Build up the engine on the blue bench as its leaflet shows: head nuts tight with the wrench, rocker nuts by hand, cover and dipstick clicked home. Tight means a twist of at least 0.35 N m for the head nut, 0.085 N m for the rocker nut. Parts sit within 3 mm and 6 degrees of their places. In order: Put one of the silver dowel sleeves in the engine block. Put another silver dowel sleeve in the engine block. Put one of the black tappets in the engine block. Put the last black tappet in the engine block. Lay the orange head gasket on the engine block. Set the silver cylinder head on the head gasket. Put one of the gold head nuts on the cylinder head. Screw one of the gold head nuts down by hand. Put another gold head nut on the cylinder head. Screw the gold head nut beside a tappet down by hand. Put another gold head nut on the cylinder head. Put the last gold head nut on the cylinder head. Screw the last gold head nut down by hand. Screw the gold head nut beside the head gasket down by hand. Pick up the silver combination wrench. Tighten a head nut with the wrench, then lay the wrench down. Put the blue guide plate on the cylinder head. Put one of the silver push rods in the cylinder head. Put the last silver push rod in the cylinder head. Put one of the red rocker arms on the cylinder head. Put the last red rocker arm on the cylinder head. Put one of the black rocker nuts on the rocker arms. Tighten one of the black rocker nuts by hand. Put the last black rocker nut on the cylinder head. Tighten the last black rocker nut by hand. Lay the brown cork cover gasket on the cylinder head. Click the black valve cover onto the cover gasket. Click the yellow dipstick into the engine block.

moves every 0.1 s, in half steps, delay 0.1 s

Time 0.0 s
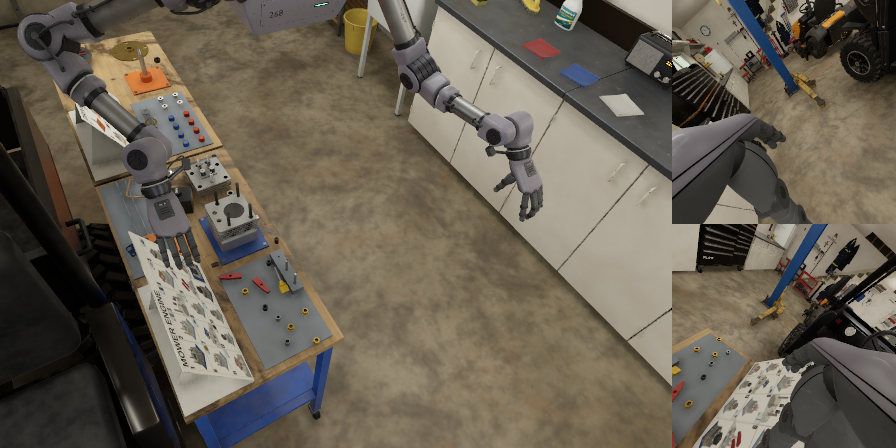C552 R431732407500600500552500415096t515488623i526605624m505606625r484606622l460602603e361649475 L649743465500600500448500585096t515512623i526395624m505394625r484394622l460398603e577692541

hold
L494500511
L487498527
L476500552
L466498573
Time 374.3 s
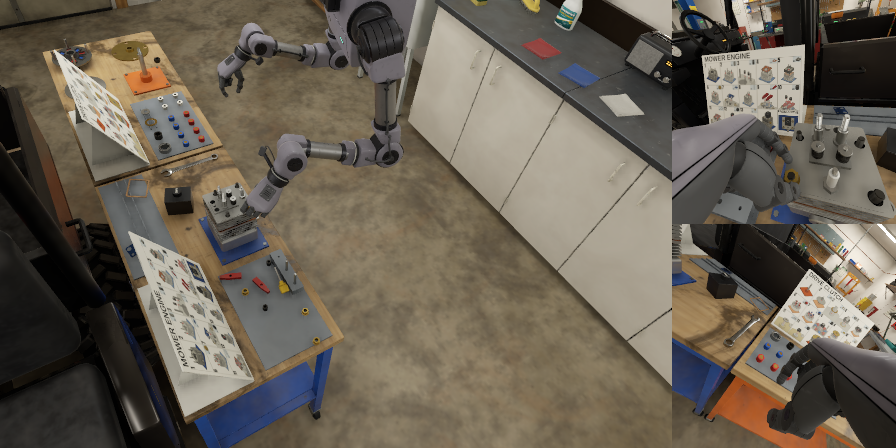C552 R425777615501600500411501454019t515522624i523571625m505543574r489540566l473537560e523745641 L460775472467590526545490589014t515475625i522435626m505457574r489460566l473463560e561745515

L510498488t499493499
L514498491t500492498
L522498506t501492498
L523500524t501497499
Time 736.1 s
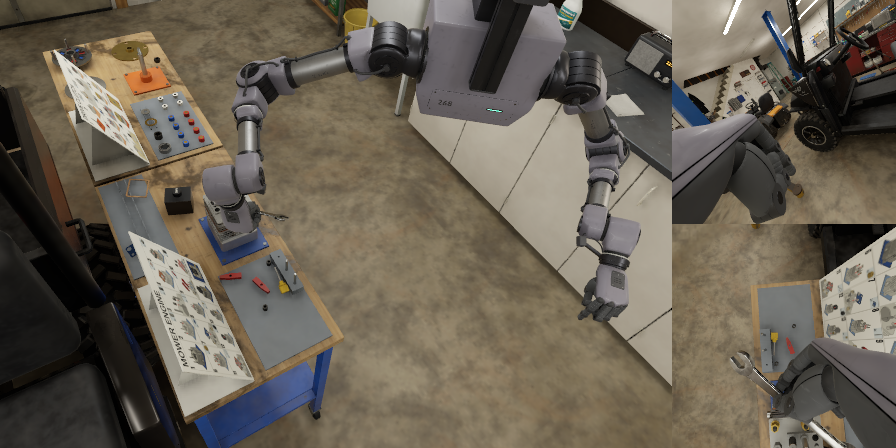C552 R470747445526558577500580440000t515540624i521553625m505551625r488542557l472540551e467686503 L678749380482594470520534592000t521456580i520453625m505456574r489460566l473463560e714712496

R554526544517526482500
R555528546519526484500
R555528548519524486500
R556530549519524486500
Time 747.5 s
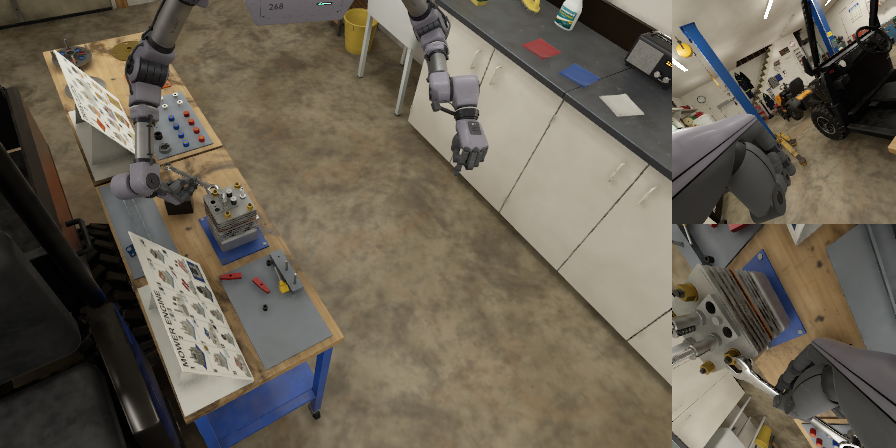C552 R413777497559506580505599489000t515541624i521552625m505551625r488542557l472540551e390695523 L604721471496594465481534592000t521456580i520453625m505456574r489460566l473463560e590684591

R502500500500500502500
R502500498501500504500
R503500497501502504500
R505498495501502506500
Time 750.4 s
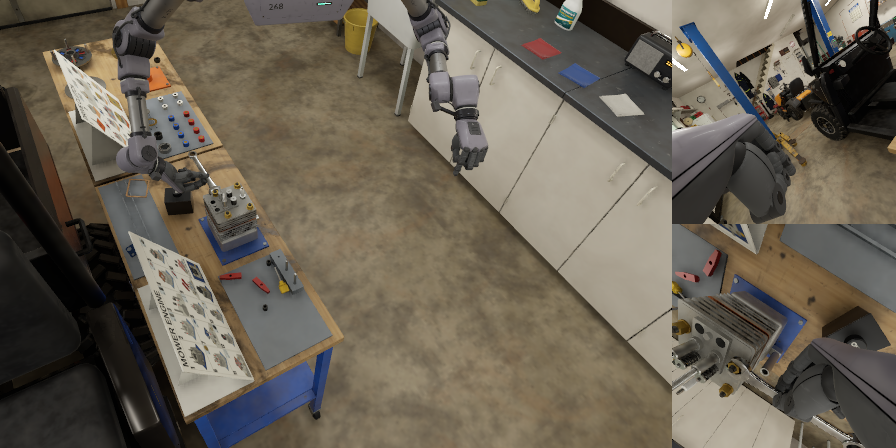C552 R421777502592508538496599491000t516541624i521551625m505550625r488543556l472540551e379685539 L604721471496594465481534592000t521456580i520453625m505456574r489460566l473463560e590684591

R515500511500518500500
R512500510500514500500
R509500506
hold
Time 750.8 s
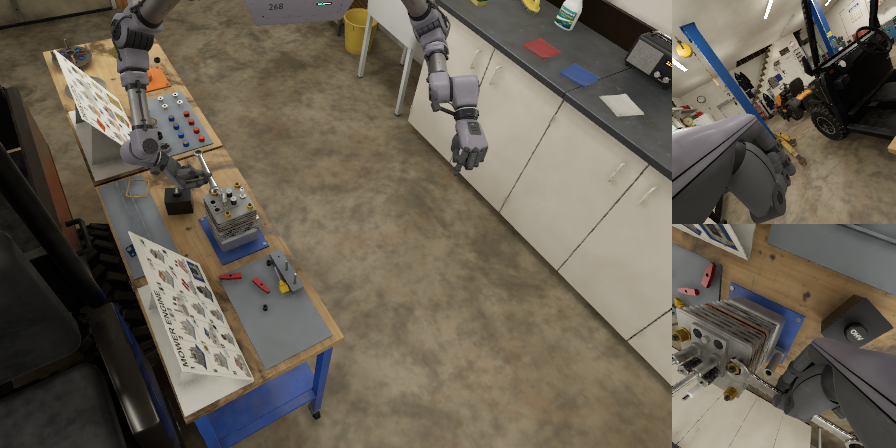C552 R423777503596508526494599491000t516541624i521552625m505550625r488543556l472540551e377682543 L604721471496594465481534592000t521456580i520453625m505456574r489460566l473463560e590684591

Rt500510497
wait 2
R504500501500496498500
R504500499500492498500t500509497i500495498m500494498
R499500496500486500500t500508497
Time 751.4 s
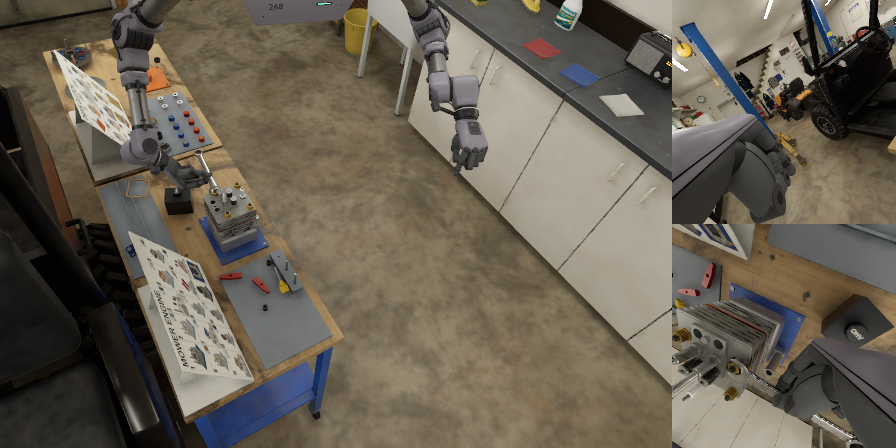C552 R423777503596507527495599491000t516541624i521552625m505550625r488543556l472540551e377682544 L604721471496594465481534592000t521456580i520453625m505456574r489460566l473463560e590684591

R497500495500484500500
R495500495500486500500
R495500495500488500500
R496500501
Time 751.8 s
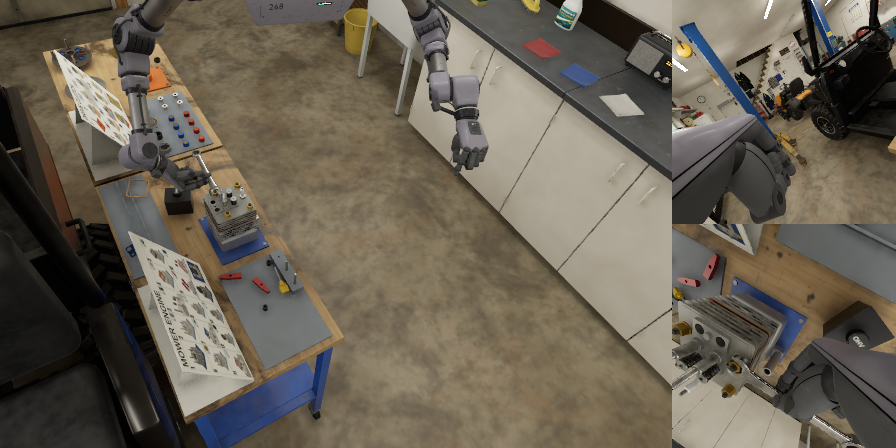C552 R422777502593507536496599491000t516541624i521552625m505550626r488543556l472540551e378684541 L604721471496594465481534592000t521456580i520453625m505456574r489460566l473463560e590684591

R497500505
R496500511
R497500513
R495498515
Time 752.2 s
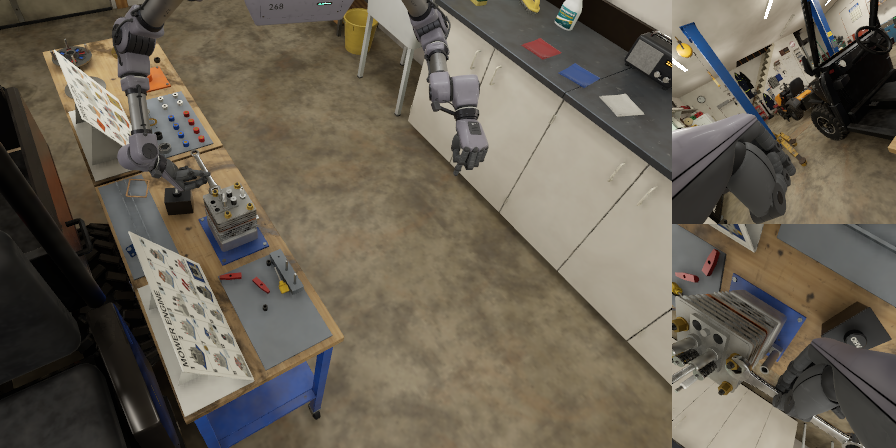C552 R421777504592507538496599490000t516541624i521552625m505550626r488543556l472540551e378684541 L604721471496594465481534592000t521456580i520453625m505456574r489460566l473463560e590684591

R496498517
R497500513
R499500506
hold
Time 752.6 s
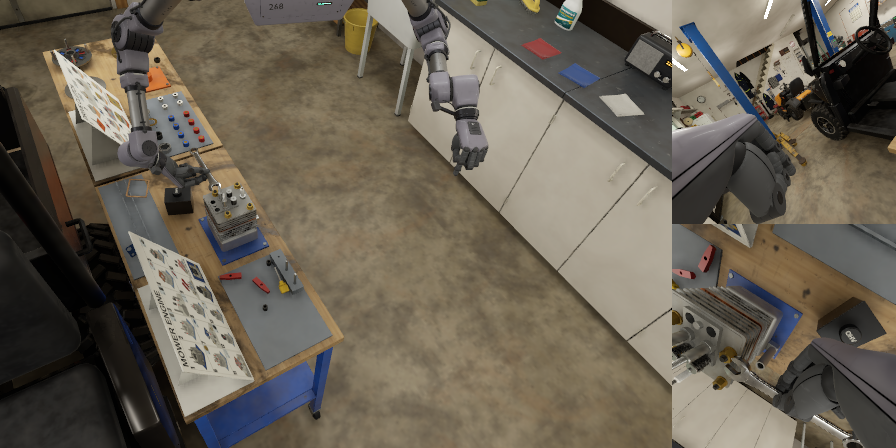C552 R421777506592508538496599490000t516541624i521552625m505550626r488543556l472540551e377683542 L604721471496594465481534592000t521456580i520453625m505456574r489460566l473463560e590684591

hold
hold
R500496510501498504500
R503492522502498508500
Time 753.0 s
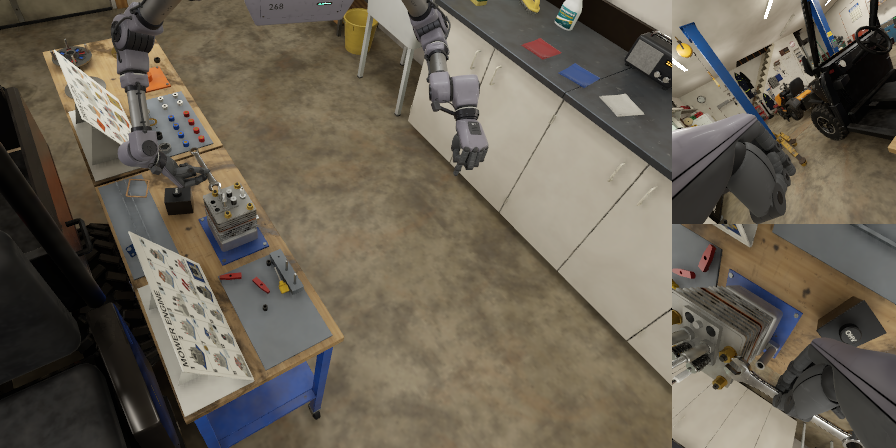C552 R421776507592508538496599490000t516541624i521552625m505550626r488543556l472540551e377683542 L604721471496594465481534592000t521456580i520453625m505456574r489460566l473463560e590684591

R516492529i500496498m500494496
R533496528
R543498528500500500500
R543500530
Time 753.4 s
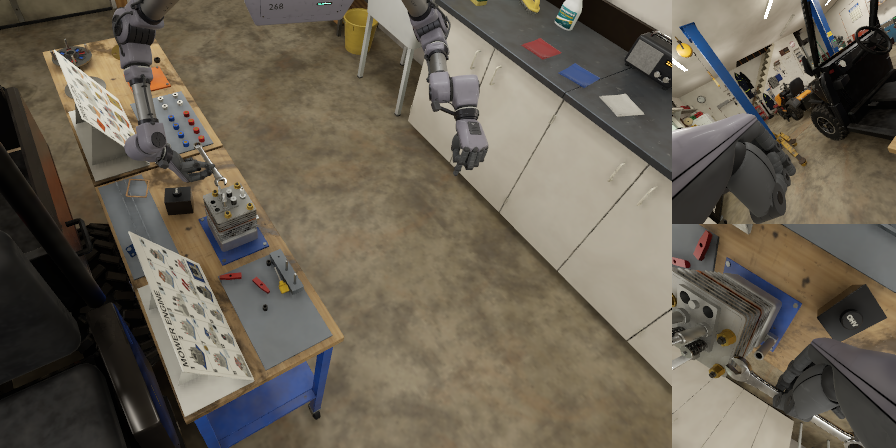C552 R425775512591511539492599491000t516541624i521552625m505550626r488543556l472540551e377681547 L604721471496594465481534592000t521456580i520453625m505456574r489460566l473463560e590684591

R545500527
R542500524
R531502512
R518504498
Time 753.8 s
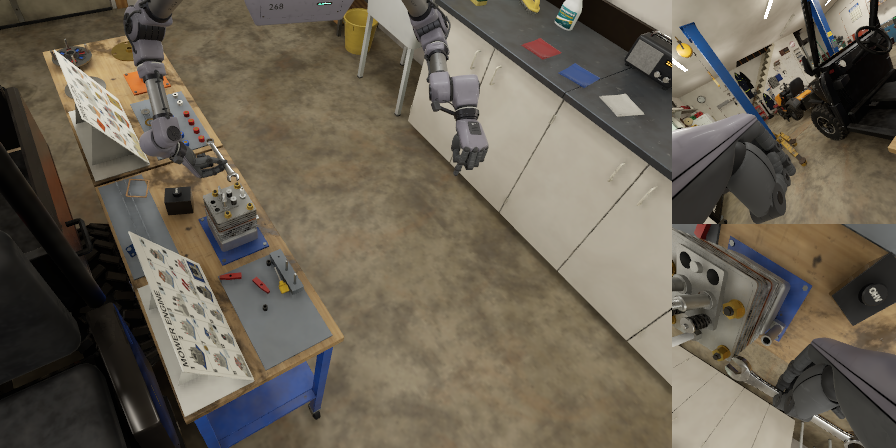C552 R433775518591511539492599491000t516541624i521552625m505551626r488543556l472540551e382682554 L604721471496594465481534592000t521456580i520453625m505456574r489460566l473463560e590684591

hold
hold
hold
hold
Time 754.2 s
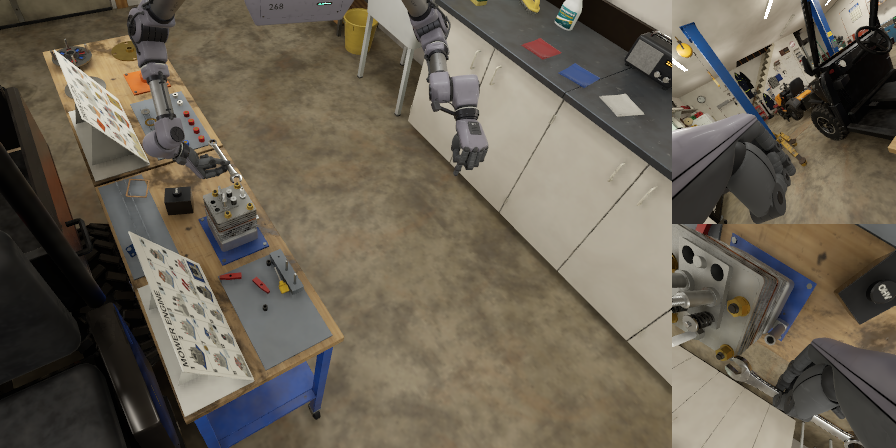C552 R435776517591511539492599491000t516541624i521552625m505551626r488543556l472540551e384683555 L604721471496594465481534592000t521456580i520453625m505456574r489460566l473463560e590684591

R500502498
R500502498498500502500
R501504496497500503500t500507498
R501504494496500501500
R500502492496500501500
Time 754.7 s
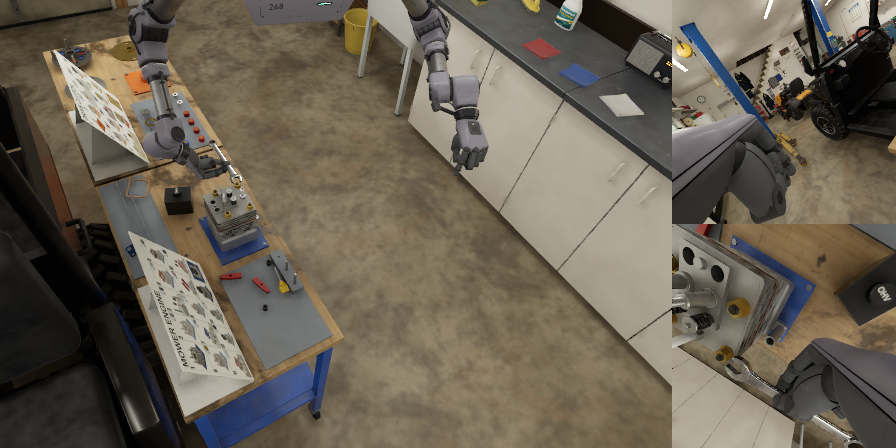C552 R435777517591512539491599490000t516541624i521552625m505550626r488543556l472540551e385683555 L604721471496594465481534592000t521456580i520453625m505456574r489460566l473463560e590684591

R500500492
R502500491
R504500491
R503500493
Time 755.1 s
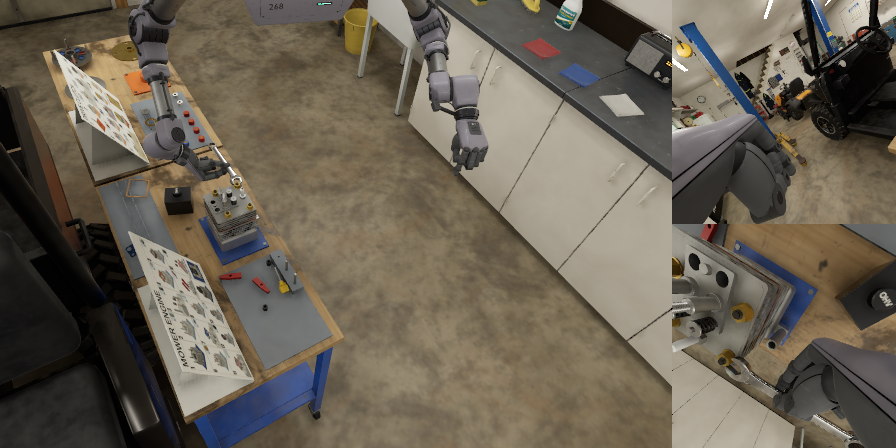C552 R435777515591513539491599488000t516541624i521552625m505551626r488543556l472540551e385684555 L604721471496594465481534592000t521456580i520453625m505456574r489460566l473463560e590684591

R501500496
hold
hold
hold
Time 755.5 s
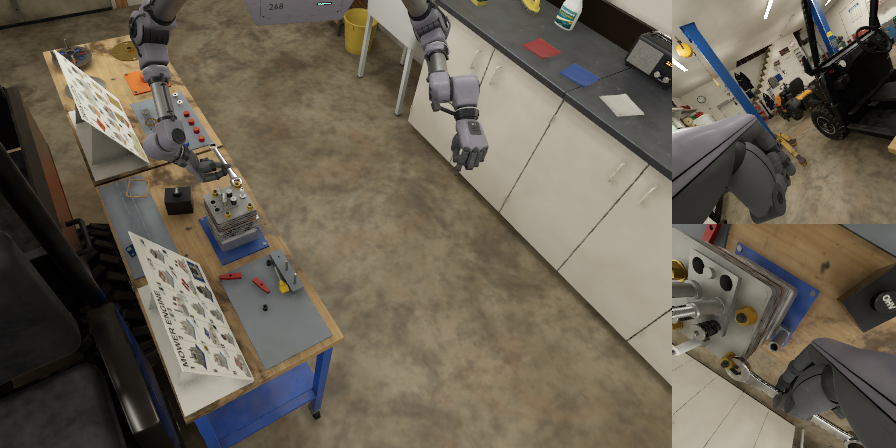C552 R436777514591513539491599488000t515541624i521552624m505550626r488543556l472540551e385685554 L604721471496594465481534592000t521456580i520453625m505456574r489460566l473463560e590684591

R502500498
R501500496
R503500493
R504498491502500498500
R506498489
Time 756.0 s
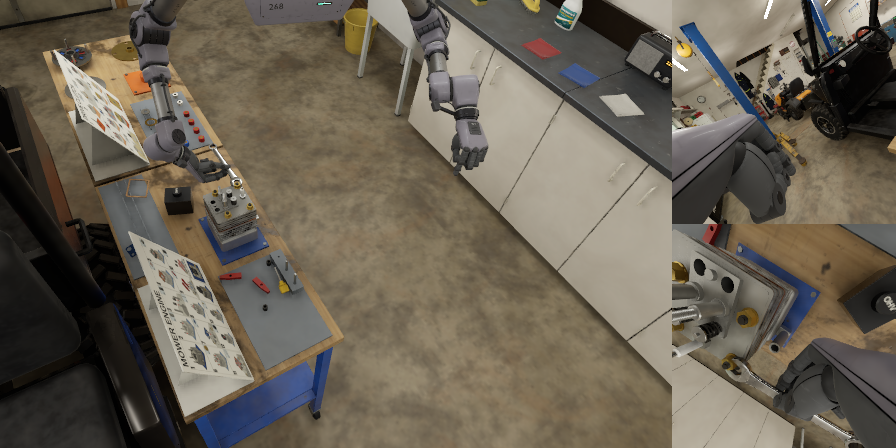C552 R436777513591513539491599488000t515541624i521552624m505550626r488543556l472540551e386685554 L604721471496594465481534592000t521456580i520453625m505456574r489460566l473463560e590684591

R505500487
hold
R505500493500500498500
R505498497502502498500
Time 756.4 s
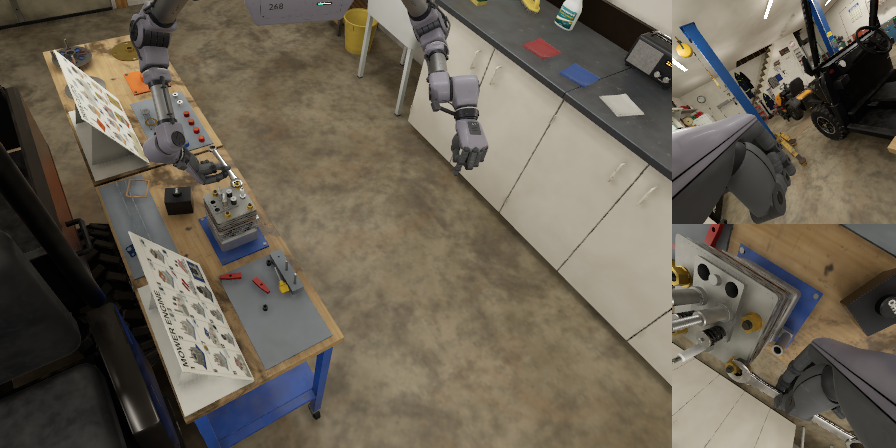C552 R436777512591512539492599489000t514541624i521552624m505550625r488543556l472540551e386686553 L604721471496594465481534592000t521456580i520453625m505456574r489460566l473463560e590684591

R508498500502504498500
R511500504502508498500t503508497i500497499m500493496
R511500506502512498500
R512500508502514498500
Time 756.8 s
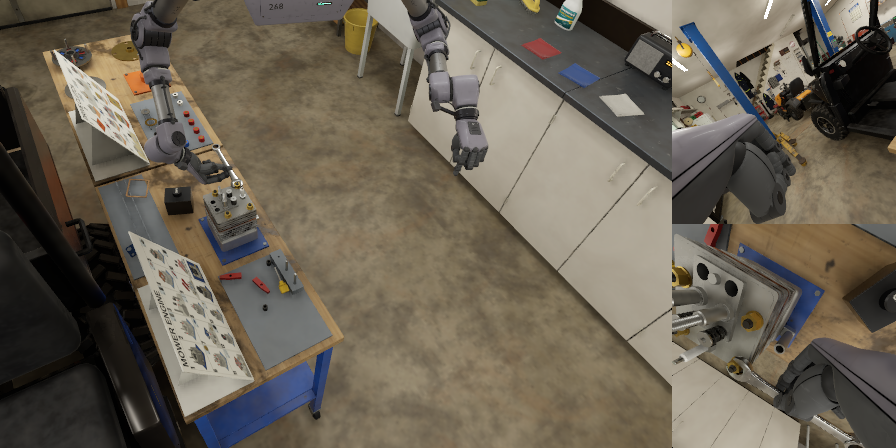C552 R438777512593510536493599490000t515541624i521552624m505550625r488543556l472540551e386686553 L604721471496594465481534592000t521456580i520453625m505456574r489460566l473463560e590684591

R512500508499514496500
R514500507499514496500
R514500507502514498500
R516500507502514498500
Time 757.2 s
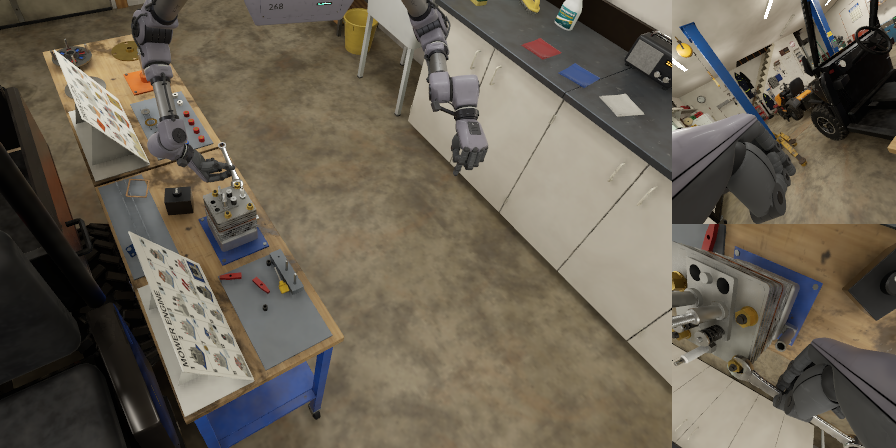C552 R440777513596508526494599491000t515541624i521552624m505550625r488543556l472540551e387685556 L604721471496594465481534592000t521456580i520453625m505456574r489460566l473463560e590684591

R518500506502514498500
R518500506501514496500
R515500505501514496500
R515500505500514498500
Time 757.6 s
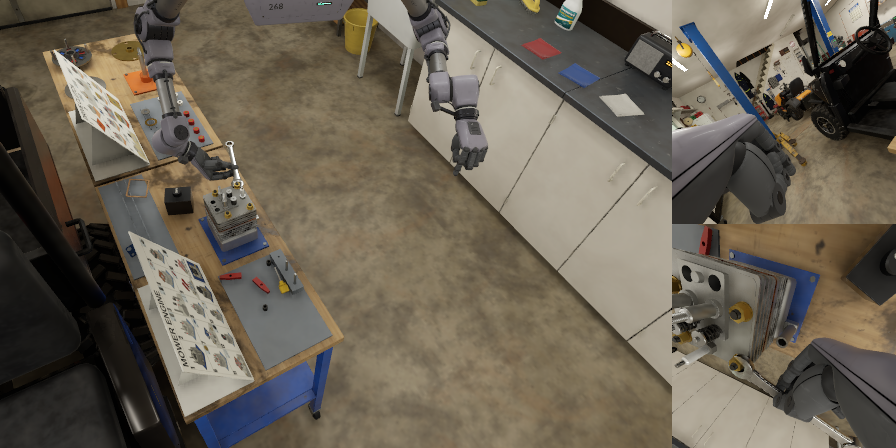C552 R442777514598506516495600492000t515541624i521552624m505550625r488543556l472540551e388684559 L604721471496594465481534592000t521456580i520453625m505456574r489460566l473463560e590684591

R513500503500512500500
Rm500495498
R506500501
Rt499506498i500496499
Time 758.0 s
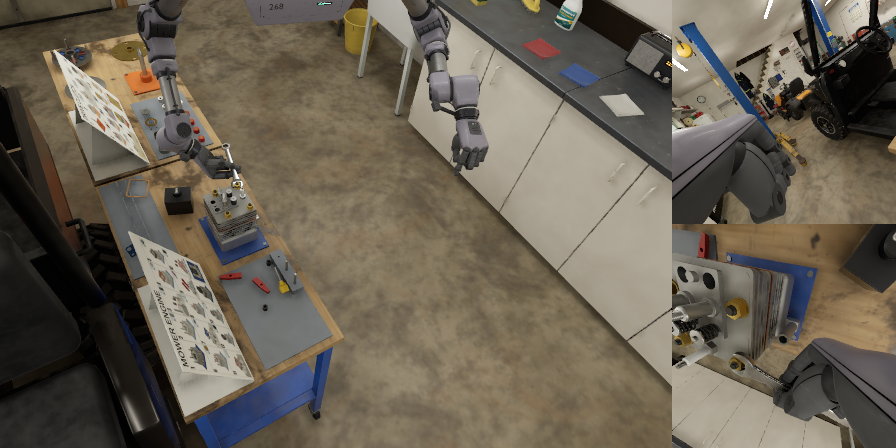C552 R444777514599505510495600492000t517544623i521552625m505547624r488543556l472540551e389683562 L604721471496594465481534592000t521456580i520453625m505456574r489460566l473463560e590684591

hold
R498500500500502500500
R500500500500504500500
R502500502500506500500
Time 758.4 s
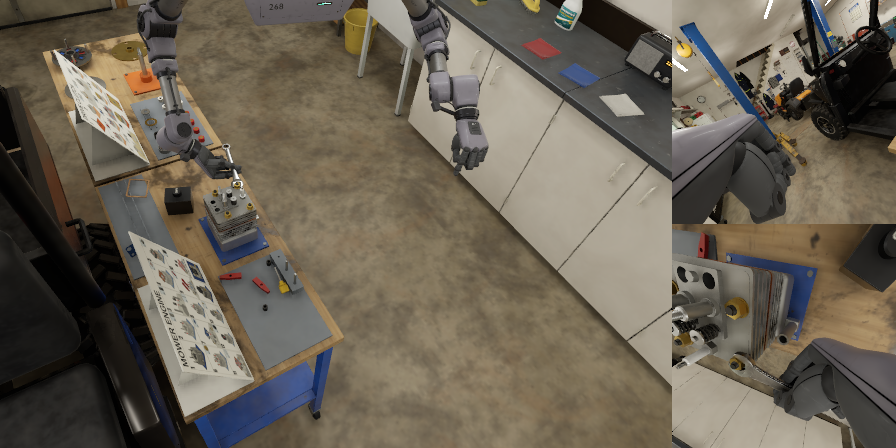C552 R444777514599505509495600493000t516544623i521553625m505547624r488543556l472540551e389683562 L604721471496594465481534592000t521456580i520453625m505456574r489460566l473463560e590684591

R507498503500508500500
R507498503500512500500
R507500503500514500500t500505498
R507500503500514500500
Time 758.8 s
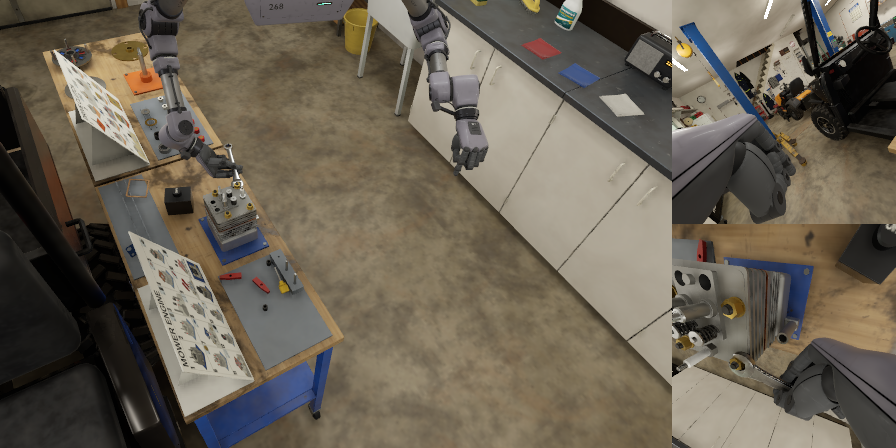C552 R445777514600505502495600493000t516545623i521553625m505547624r488543556l472540551e390683564 L604721471496594465481534592000t521456580i520453625m505456574r489460566l473463560e590684591

R509500502500512500500
R509498502500512500500
R511498502500512500500
R511500502500510500500
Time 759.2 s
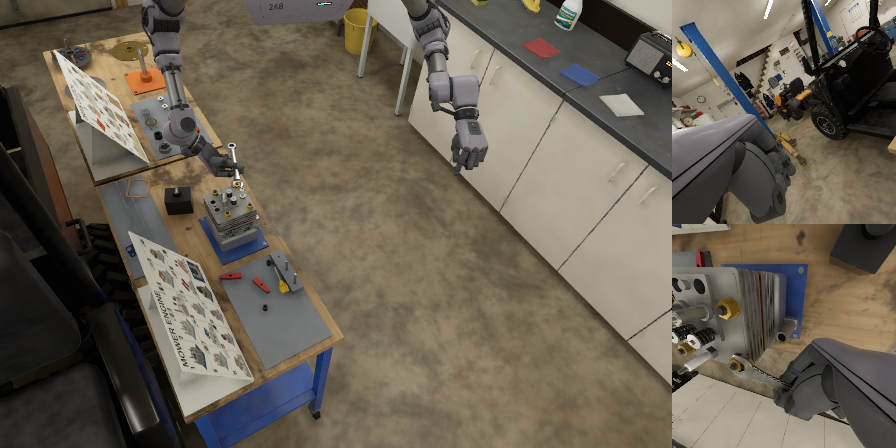C552 R447777514600506494494600493000t516545623i521552625m505547624r488543555l472540551e391682566 L604721471496594465481534592000t521456580i520453625m505456574r489460566l473463560e590684591

hold
hold
hold
R506500501500504500500
R508498500500508500500
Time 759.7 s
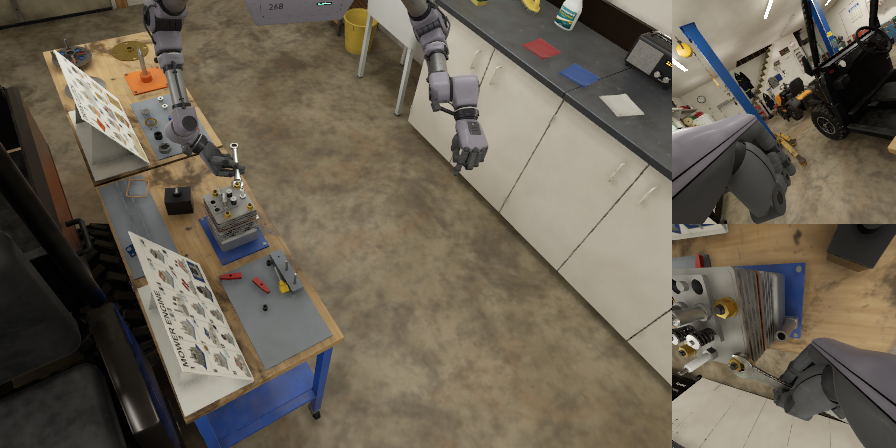C552 R447777514599506491494600494000t516545623i521552625m505547624r488543555l472540551e392681568 L604721471496594465481534592000t521456580i520453625m505456574r489460566l473463560e590684591

R511498502500512500500
R513500501500514498500
R513500501500514498500
R511498502500510500500
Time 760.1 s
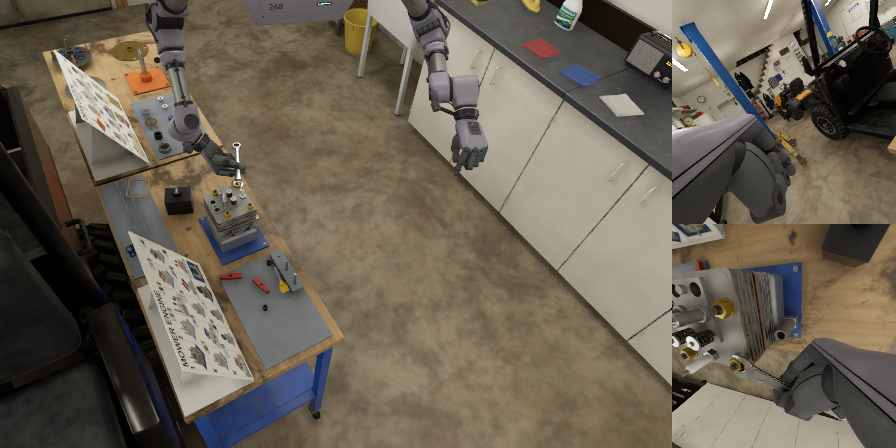C552 R448777514599506484493600494000t516545623i521552625m505547624r488543555l472540551e394681570 L604721471496594465481534592000t521456580i520453625m505456574r489460566l473463560e590684591

hold
R506500501
hold
hold
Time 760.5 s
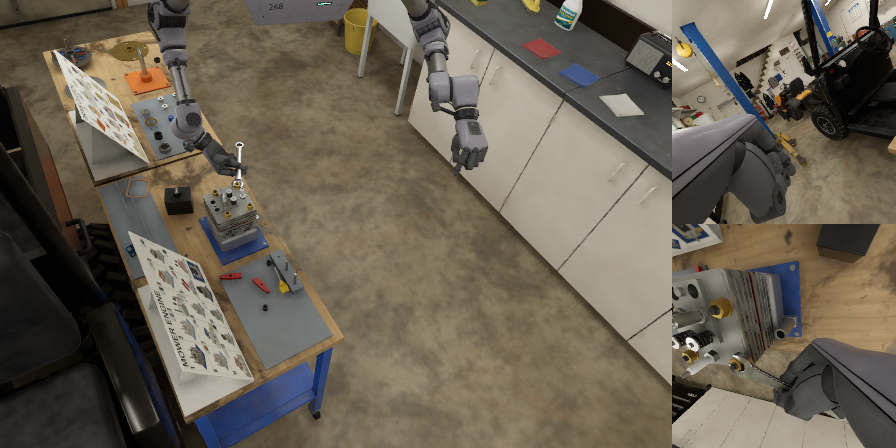C552 R449777514598506481493600494000t516545623i521552625m505547624r488543555l472540551e395681571 L604721471496594465481534592000t521456580i520453625m505456574r489460566l473463560e590684591

R502500500500500500500
R500500500500496500500m500498499
R500500502t500504498
R501498506t500504499
R500498510r500499501l500500501
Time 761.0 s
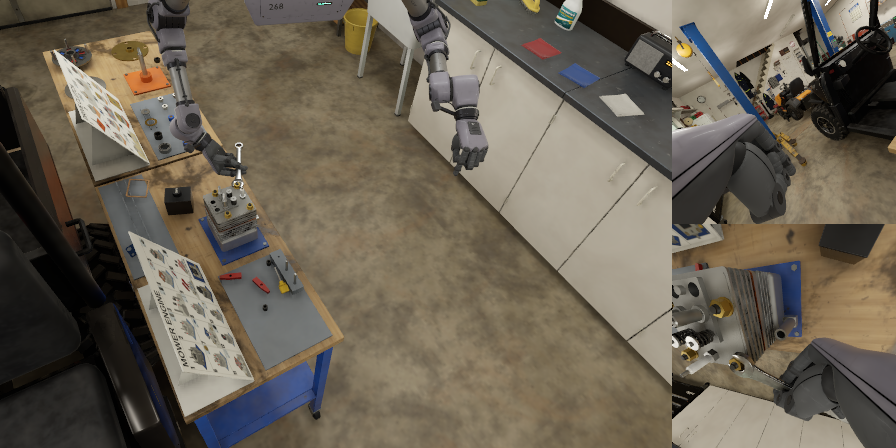C552 R449777514598506483493600494000t516545623i521552625m505547624r488543555l472540551e394681570 L604721471496594465481534592000t521456580i520453625m505456574r489460566l473463560e590684591

R501498512t500503499i500497499m500499499
R500498508t500501500i500499500m500499500r500500501l500500501
Rt500500499i500501500m500501500r500501499l500500499
Rt500499500l500500499
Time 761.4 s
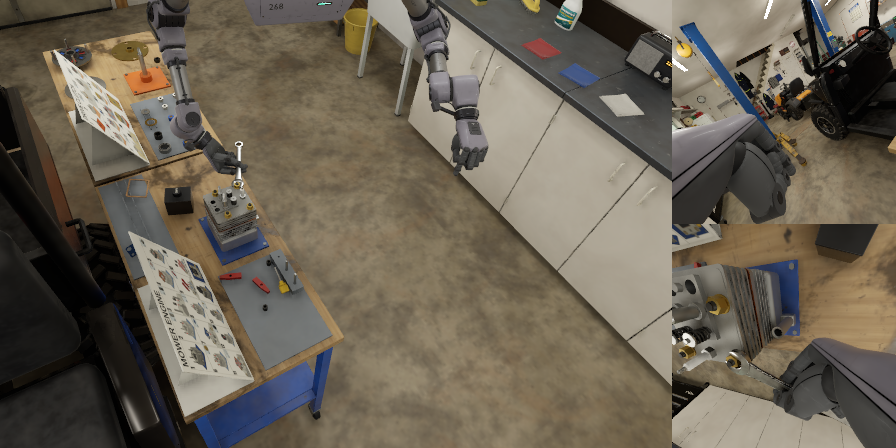C552 R449777516598506483493600494000t517544623i521552625m505548624r488543556l472540551e394680571 L604721471496594465481534592000t521456580i520453625m505456574r489460566l473463560e590684591

Ri500501500m500501500
Rt500498500i500501500m500501500
Rt499497500i500503500m500503500
Rt499497500i500504500m500504500
Rr500499500
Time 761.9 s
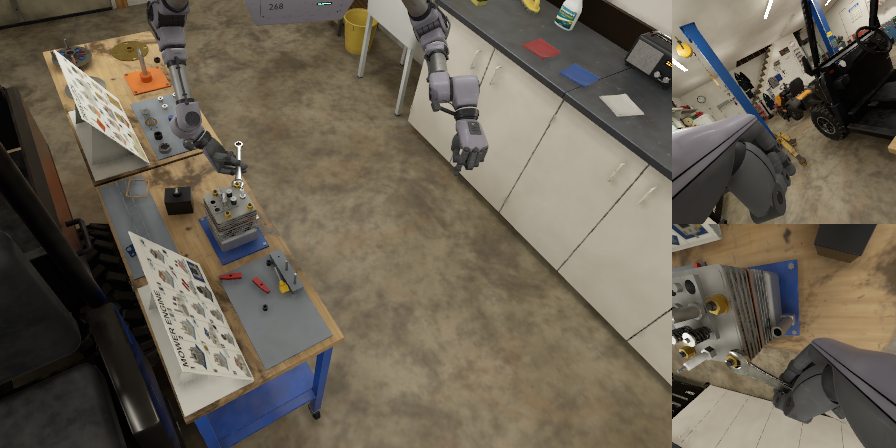C552 R449777516598506483493600494000t517542623i521555625m505550624r488544555l472540550e394680571 L604721471496594465481534592000t521456580i520453625m505456574r489460566l473463560e590684591

hold
Rt500501500
R502498500t500495500i500503500m500507500r500498504l500499503
Rt499492501i501505500m500510501r500498505l500499504
R502496500t499491501r500497510l500499504
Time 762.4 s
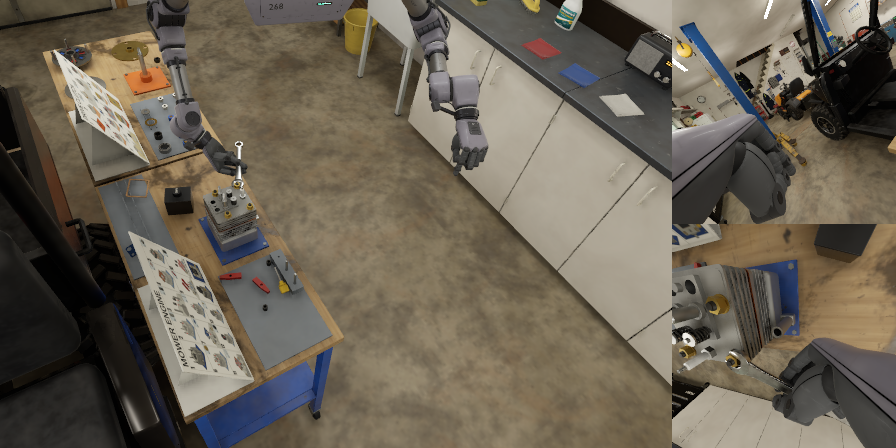C552 R449776516598506483493600494004t516538623i522559625m505556624r488542557l472540552e394680571 L604721471496594465481534592000t521456580i520453625m505456574r489460566l473463560e590684591

Ri500503500r500498507l500499505
R502498500502496498500m500502500r500499507l500499504
R500500498502492498500i500501500r500500508l500499504
R495500497500488500500t500499500r500500508
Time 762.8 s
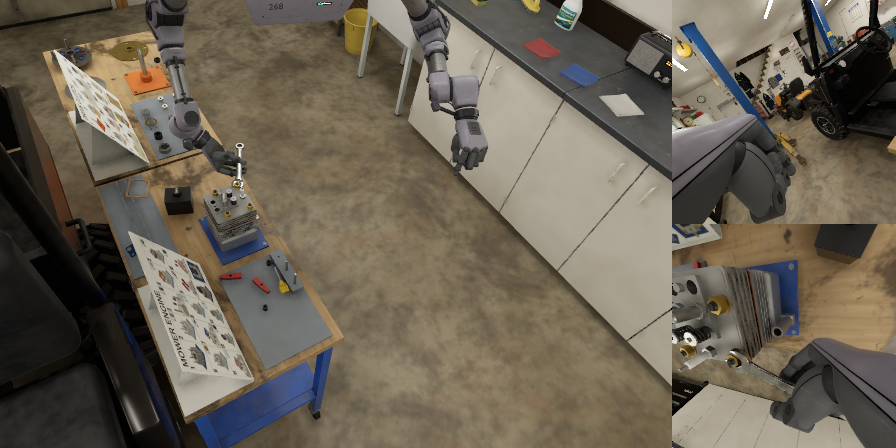C552 R448776516599505485494600494016t515531624i522563625m505563625r489540565l473538558e393679571 L604721471496594465481534592000t521456580i520453625m505456574r489460566l473463560e590684591

R493500497500486500500r500501505
R491500498500484500500
R487500499500484500500r500500499
R487500497500484500500r500500495
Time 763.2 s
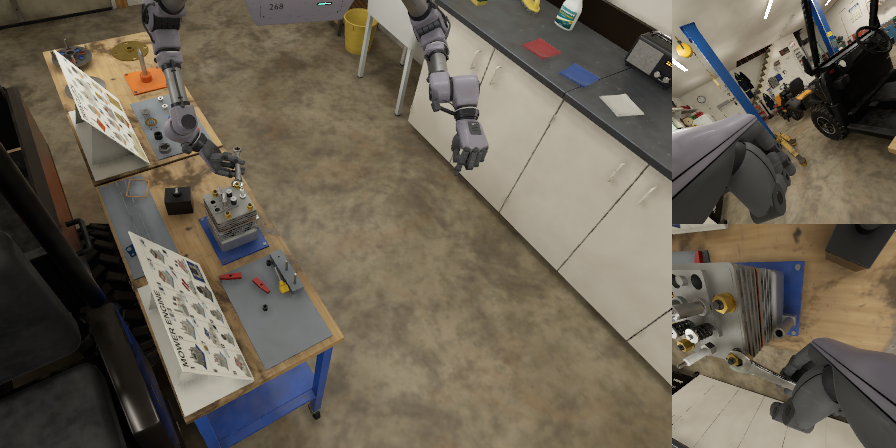C552 R447776516600505495494600494019t515531624i522565626m505563625r489540572l473538559e391680568 L604721471496594465481534592000t521456580i520453625m505456574r489460566l473463560e590684591

R487500497500484500500i500497499
R489500496500486500500r500500496
R491500498500490500500i500496499
R494500499
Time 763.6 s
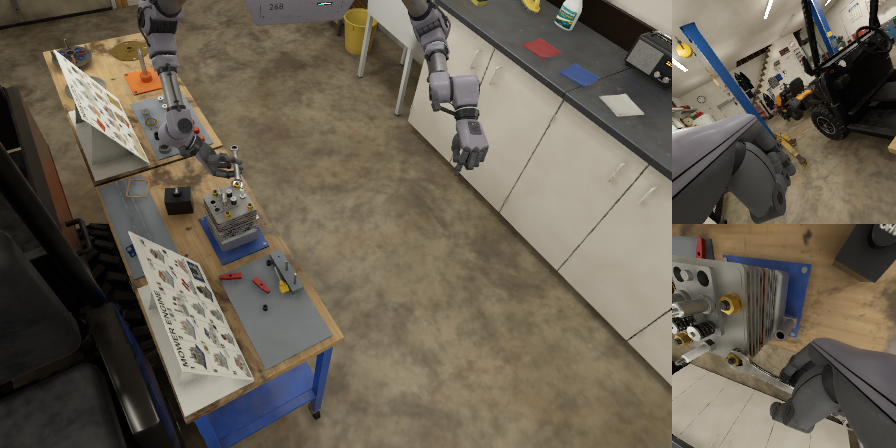C552 R445776516600505505495600493019t515531624i522565625m505564626r489540567l473538559e389681564 L604721471496594465481534592000t521456580i520453625m505456574r489460566l473463560e590684591

R496498501500498500500
Rm500498499
hold
R500500500
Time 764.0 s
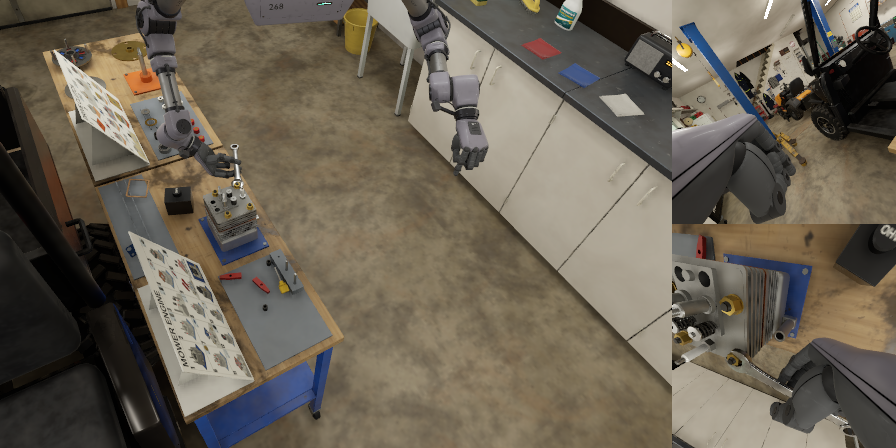C552 R444776516600505507495600493018t515531624i522564625m505564625r489540566l473538559e388682563 L604721471496594465481534592000t521456580i520453625m505456574r489460566l473463560e590684591

Ri500497500
R498500498500498500500m500498500
R495500497500494500500
R493500497500490500500
R491498498500488500500
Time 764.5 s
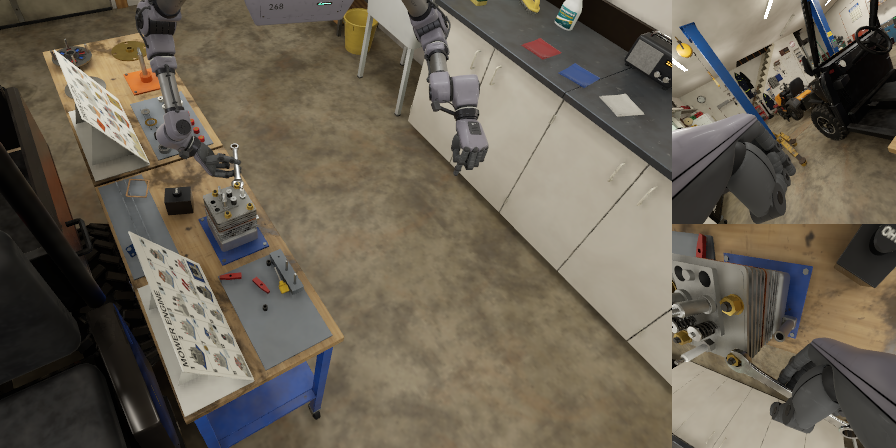C552 R444776516599505509496600493017t515531624i522563626m505563625r489540566l473538559e388682563 L604721471496594465481534592000t521456580i520453625m505456574r489460566l473463560e590684591

R491498498500490500500i500498499
R493500497498492500500
hold
Ri500499499
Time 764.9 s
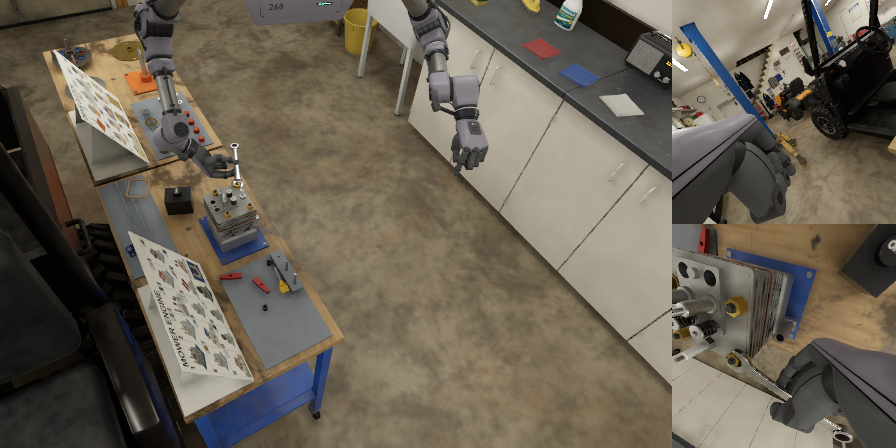C552 R442776515599505516496600492017t515530624i522563625m505563625r489540566l473538559e387683560 L604721471496594465481534592000t521456580i520453625m505456574r489460566l473463560e590684591

hold
Rt500503500i500499500
Rt500504500i500501500
Rt500504500
Rt500504500i500501500
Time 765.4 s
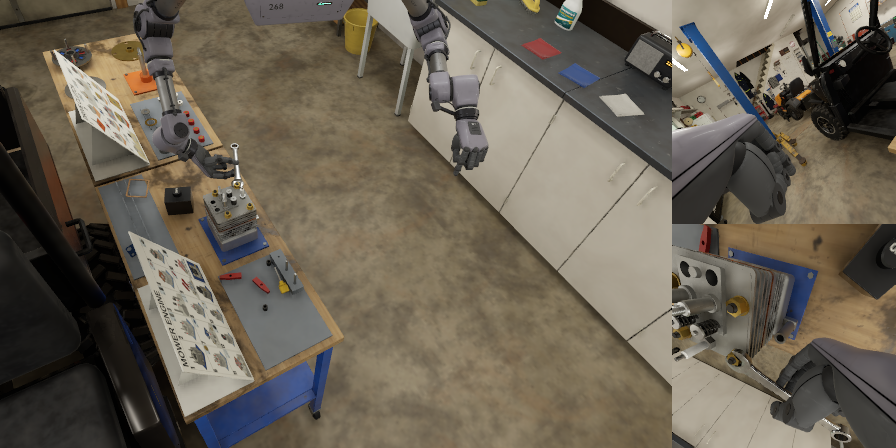C552 R442776515599505516496600492015t515533624i522563625m505563626r489540566l473538559e387683560 L604721471496594465481534592000t521456580i520453625m505456574r489460566l473463560e590684591

Rt500504500
Rt500504500i500501500
Rt500504500
Rt500504500
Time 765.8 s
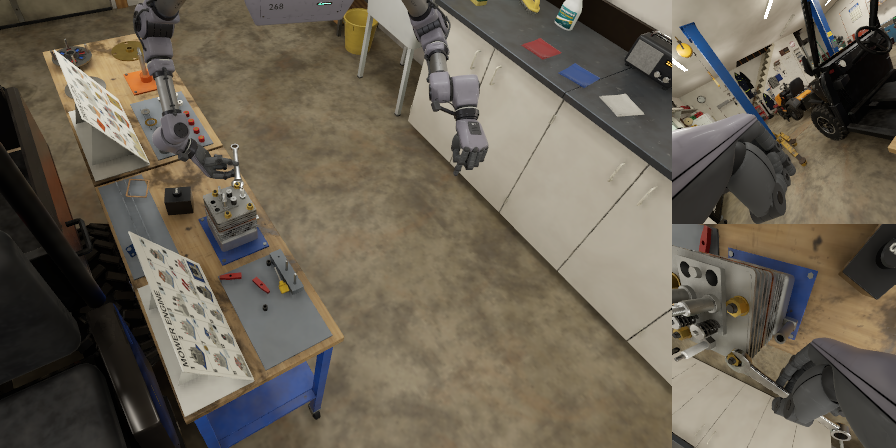C552 R442776515599505516496600492011t515537624i522565625m505564626r489540566l473538559e387683560 L604721471496594465481534592000t521456580i520453625m505456574r489460566l473463560e590684591

Rt500504500
Rt500504500i500501500
Rt500502499i500499500m500497499r500500499
Rt501504498i500497499m500495498r500500497l500500498
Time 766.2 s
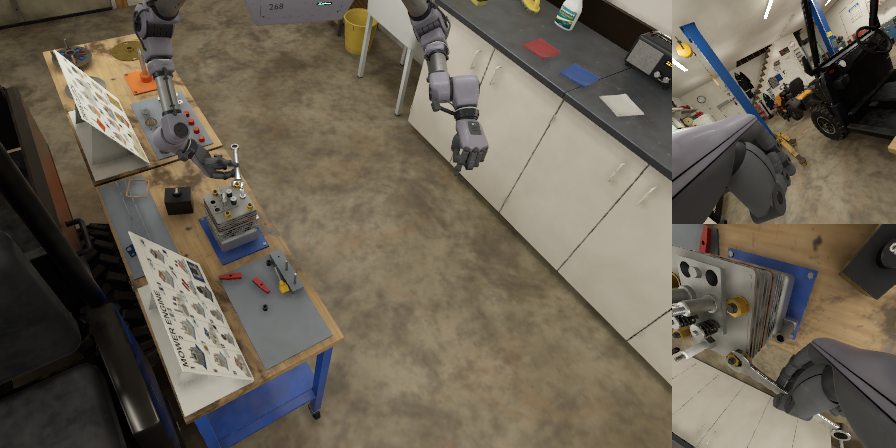C552 R442776515599505516496600492007t515542624i522565625m505564626r489540566l473538559e387683560 L604721471496594465481534592000t521456580i520453625m505456574r489460566l473463560e590684591

hold
Rt500504499i500497500m500495499r500500497l500500497
Rt500503499m500495499r500500497
Ri500498500l500500498
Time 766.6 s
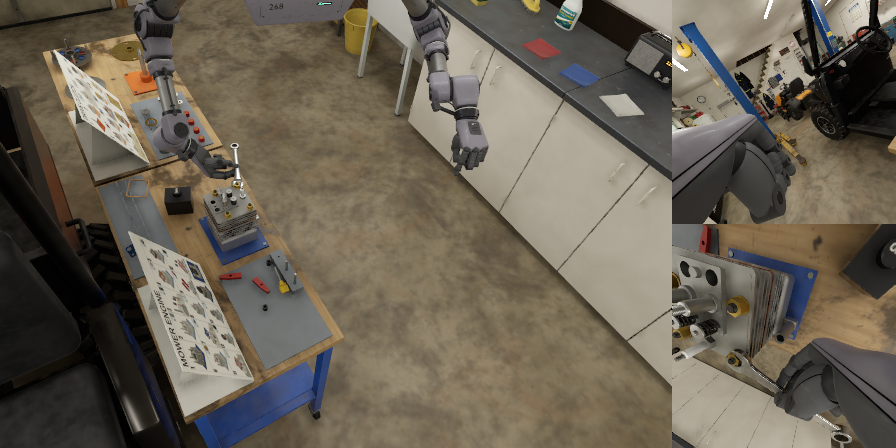C552 R442776515599505516496600492002t515545623i522563625m505562626r489540563l473538557e387683560 L604721471496594465481534592000t521456580i520453625m505456574r489460566l473463560e590684591

Rr500500497l500500498
R500502500i500498499r500500497l500500498
Rt500504499r500501498l500501498
R500502500r500501498l500501498
R500502500i500499500r500501499
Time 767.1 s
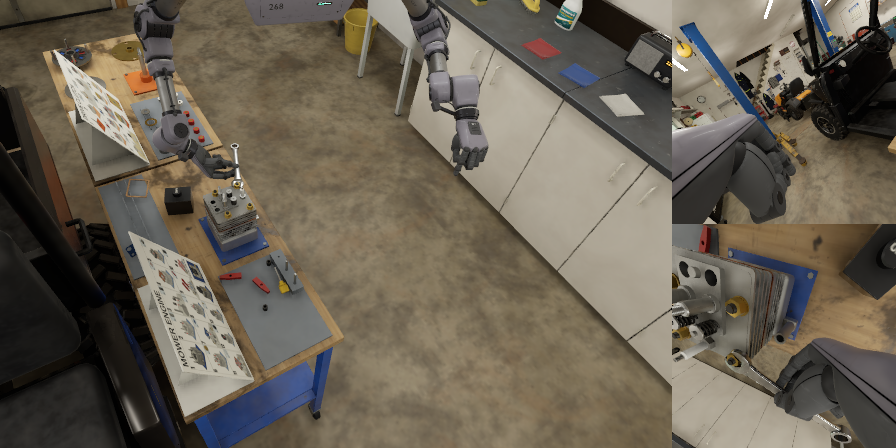C552 R442776515599505516496600492002t515544623i522562625m505561626r489540559l473538554e387683560 L604721471496594465481534592000t521456580i520453625m505456574r489460566l473463560e590684591

R500502500t501504499r500501499l500501499
R500502500
R500502500
R500502500
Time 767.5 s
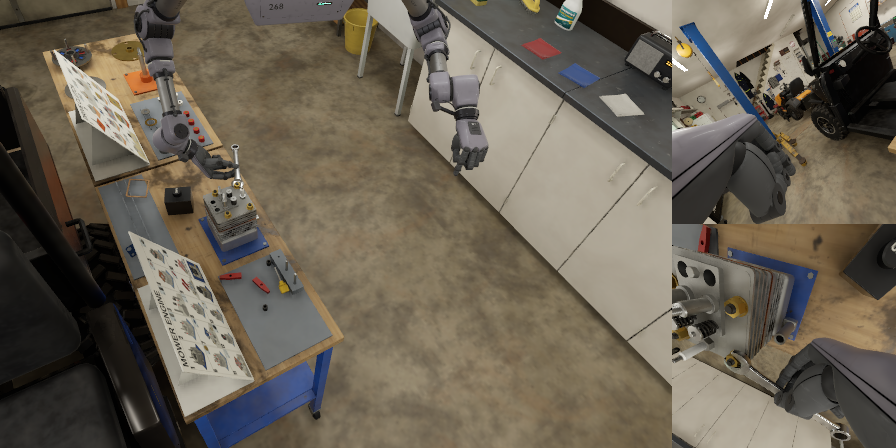C552 R442777515599505516496600492002t515544623i522562625m505562626r488542557l472539552e388683560 L604721471496594465481534592000t521456580i520453625m505456574r489460566l473463560e590684591

hold
hold
hold
R502498502502502500500
R504498501502506500500
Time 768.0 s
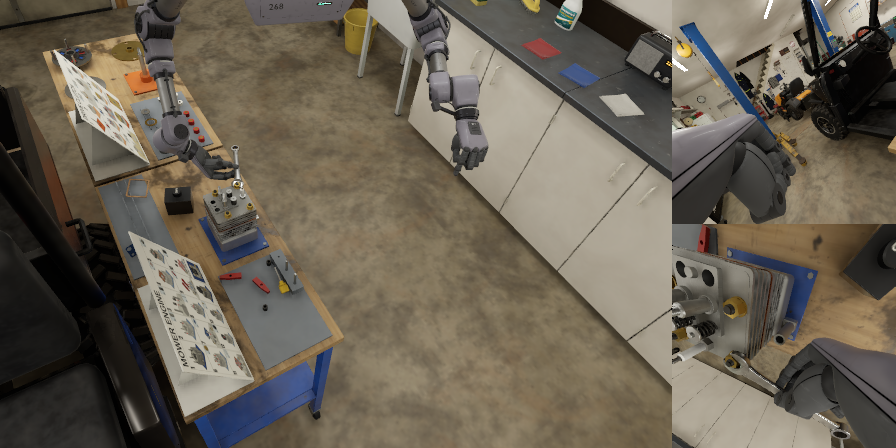C552 R442777515599505516496600492002t515544624i522562625m505562626r488542557l472540552e388683560 L604721471496594465481534592000t521456580i520453625m505456574r489460566l473463560e590684591

R505498503500508500500
R505498503500508500500
R503498505
R504498507500502500500
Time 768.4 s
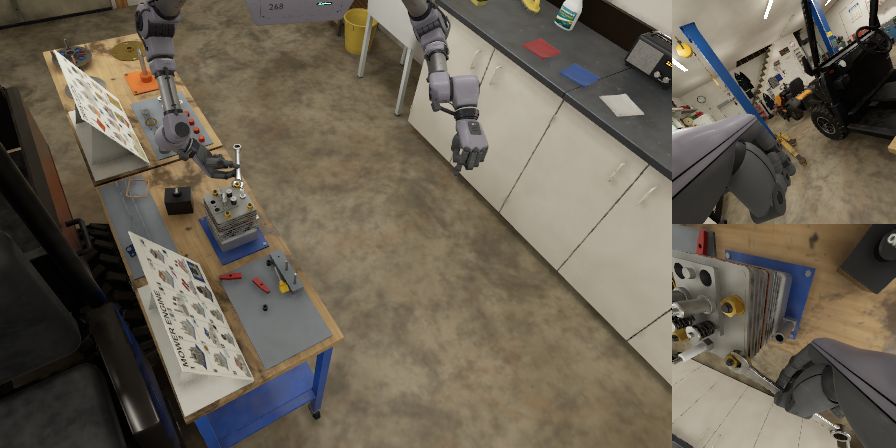C552 R443777516599505512496600492002t515545623i522562625m505562626r488542557l472540552e388683562 L604721471496594465481534592000t521456580i520453625m505456574r489460566l473463560e590684591

R503498514
R502498520
R503498522
R502498520
